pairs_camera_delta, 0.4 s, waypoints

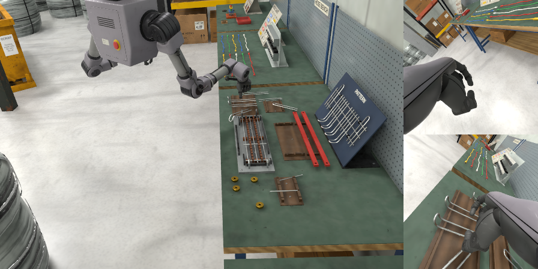R 229 -223 2004, 7 85 52, 21 -52 83, 22, tips 15 21 108, 23 72 109, 5 43 74, -11 40 66, -27 37 59. L -344 -454 2237, 7 85 52, -22 53 -82, 2, tips 15 -34 108, 22 -59 109, 5 -43 74, -11 -40 66, -27 -38 60. Base. Camera 955, -7 -85 -52

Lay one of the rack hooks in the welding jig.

R: position x=+3 y=+56 z=+35 rotation rx=+0.2 ry=+0.1 rz=-0.1 grip=+1 thumb thumb_x=+0 thumb_y=+0 thumb_z=+0 middle middle_x=+0 middle_y=+0 middle_z=+0 ring ring_x=+0 ring_y=+0 ring_z=+0 little little_x=+0 little_y=+0 little_z=+0 | L: position x=+0 y=+1 z=+0 rotation rx=-0.1 ry=+0.1 rz=+0.0 grip=+1 thumb thumb_x=+0 thumb_y=+1 thumb_z=+0 index index_x=+0 index_y=+0 index_z=+0 middle middle_x=+0 middle_y=+0 middle_z=+0 ring ring_x=+0 ring_y=+0 ring_z=+0 little little_x=+0 little_y=+0 little_z=+0 | base forward=+0 left=+0 turn_left=+0.0
